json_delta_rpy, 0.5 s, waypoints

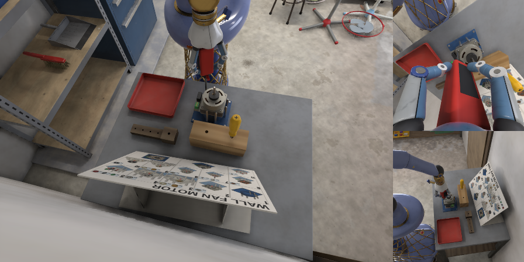R 387 120 213, 3 3 -100, 85 52 4, 38, tips 0 -23 145, 21 16 144, -30 12 145. Base. Camera 830 219 688, -41 -14 -90, -23 97 -5

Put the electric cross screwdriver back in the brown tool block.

{"arm": {"position": {"x": -0.2, "y": -0.5, "z": 1.2}, "rotation": {"roll": -0.5, "pitch": 0.1, "yaw": 3.2}, "grip": 0.16, "thumb": {"thumb_x": -1.0, "thumb_y": 16.0, "thumb_z": -7.8}, "index": {"index_x": -35.2, "index_y": -9.7, "index_z": -21.0}, "middle": {"middle_x": 43.8, "middle_y": -16.4, "middle_z": -28.0}}, "base": {"forward": 0.7, "left": 0.1, "turn_left": 0.0}}
